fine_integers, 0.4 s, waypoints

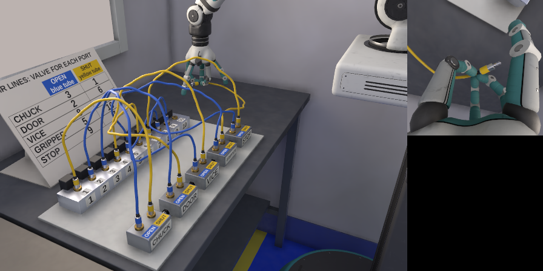R 664 -71 972, 0 -1 -100, 87 -49 1, 3, tips 0 -8 133, 90 -29 145, 5 8 133, -7 8 133, -90 -29 145. Base. Camera 51 1040 1442, 42 -77 -47, -88 -47 -1
66385,-7089,97230,27019,15789,-126,298,0,-809,13294,8963,-2921,14500,531,808,13280,-664,839,13341,-8962,-2890,14489,0,0,0

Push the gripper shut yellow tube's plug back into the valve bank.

64567,550,93655,21364,20919,-2227,0,0,100,12563,8943,-2910,14464,48,64,12643,42,48,12547,-8981,-2893,14479,-1,-8,3
